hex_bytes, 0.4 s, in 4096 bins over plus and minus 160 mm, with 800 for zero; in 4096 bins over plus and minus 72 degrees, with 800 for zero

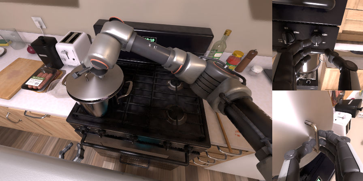R -191 375 418, -44 73 52, -58 -68 45, 4, tips 0 -12 145, 23 9 146, 0 9 146, -23 9 146. L -325 703 178, 17 0 98, -98 1 17, 31, tips 0 26 145, 23 -23 146, 0 -23 146, -23 -23 146. Camera 1553, 0 78 62, 100 0 0

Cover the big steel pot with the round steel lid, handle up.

82F7B5869800800800FFF800800800800800800800800800800800800800800800800800800BF3800800800800800800800800800800800800
